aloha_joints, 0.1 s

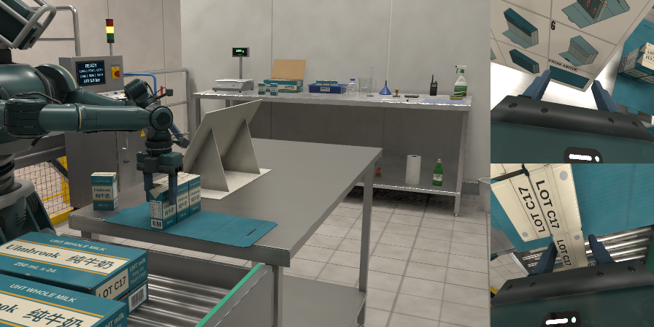R joints 90 35 -95 76 -89 86 -31, 555 -213 80, 1 0 -100, 95 -31 1, 60. L joints 60 48 -53 127 47 -90 -126, 488 169 158, 63 -11 -77, -17 -99 0, 78. Torso joints 434. Base. Camera 945 -1456 471, -13 96 -23, 99 14 0
[1.040, 0.836, -0.931, 2.214, 0.820, -1.572, -2.199, 0.71, 1.579, 0.619, -1.653, 1.333, -1.553, 1.496, -0.542, 0.54, 0.434, 0.000, 0.000, 0.000]

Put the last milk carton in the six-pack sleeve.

[1.039, 0.837, -0.930, 2.214, 0.821, -1.571, -2.199, 0.71, 1.636, 0.621, -1.626, 1.339, -1.522, 1.565, -0.535, 0.54, 0.434, 0.000, 0.000, 0.000]
